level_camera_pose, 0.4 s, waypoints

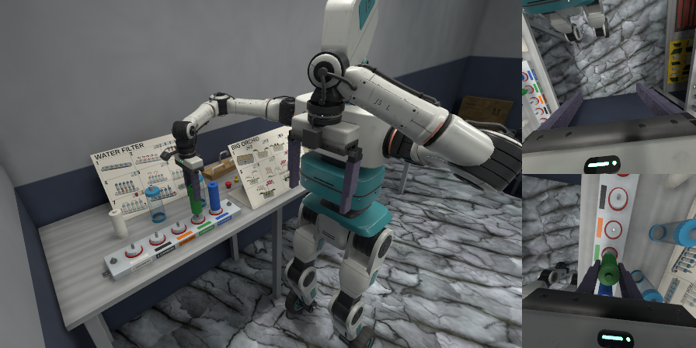R -269 564 879, 0 100 0, -67 0 74, 41. L 117 330 510, 0 100 0, 67 0 -74, 128. Base. Camera 1516, -1 48 88, 100 2 0
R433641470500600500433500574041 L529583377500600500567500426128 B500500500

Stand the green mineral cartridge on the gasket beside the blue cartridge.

R433642470500600500433500574031
